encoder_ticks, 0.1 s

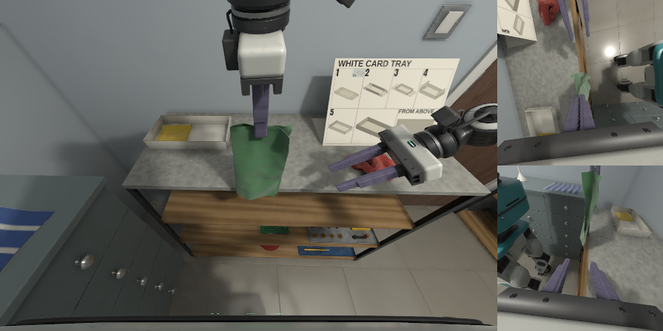R joints 104 77 -114 104 -37 63 -82, 412 -228 1009, 1 79 -61, 100 -2 -1, 50. L joints 119 11 -89 90 -69 92 -11, 422 -24 1151, 14 -6 -99, -99 2 -14, 2. Torso joints 387. Base. Head 0 49. Camera 148 0 1353, 66 0 -75, 0 -100 0
3234,2929,748,3227,1630,2761,1118,50,3404,2176,1038,3068,1266,3093,1920,2,387,0,0,2048,2048,2601

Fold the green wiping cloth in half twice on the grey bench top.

3234,2928,748,3226,1631,2761,1118,50,3377,2176,1031,3058,1273,3091,1909,0,387,0,0,2048,2047,2601
